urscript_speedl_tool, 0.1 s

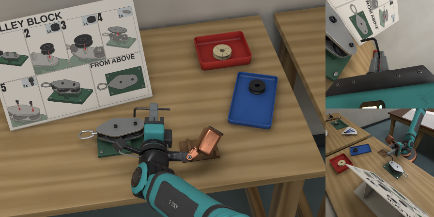R -81 923 838, -1 0 100, 11 -99 0, 4. Base. Camera 1877, -5 74 67, 100 6 0

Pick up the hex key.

speedl(in_tool([0.003, -0.015, 0.001, 0.00, 0.00, 0.00]), a=5)
rq_move(255)
set_base([0.000, 0.000, 0.00])
